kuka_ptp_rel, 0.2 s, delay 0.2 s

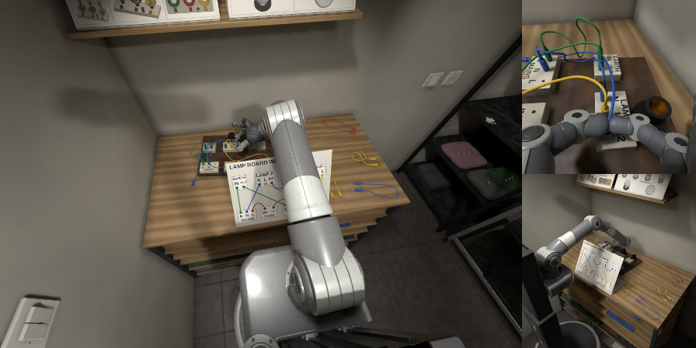R joints -3 72 -15 66 60 80 -64, 786 159 78, 20 80 -57, 97 -24 0, 0, tips 0 -11 156, 30 110 169, 0 7 158, -30 112 168. Torso joints 839. Base. Head -9 55. Camera 8 145 877, 57 -9 -82, -16 -99 0

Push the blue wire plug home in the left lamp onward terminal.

PTP_REL {A1 -0.04, A2 -0.04, A3 0.04, A4 0.11, A5 0.06, A6 -0.08, A7 -0.03}
GRIP(0.2)
SET_thumb({thumb_x 0.0, thumb_y -1.2, thumb_z 0.5})
SET_index({index_x 0.0, index_y -1.6, index_z 0.7})
SET_middle({middle_x 0.0, middle_y 1.0, middle_z 1.0})
SET_ring({ring_x 0.0, ring_y 1.6, ring_z -0.8})
